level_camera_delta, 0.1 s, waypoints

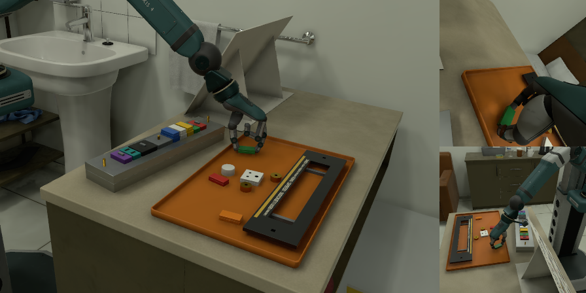R 95 453 970, -1 100 -8, 100 0 -5, 20, tips 16 23 124, 15 72 125, 7 44 64. Base. Camera 475, 3 43 90, 100 -6 0

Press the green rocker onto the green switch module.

R499482501500501499486t502524493i503476493m500501499 B499500500
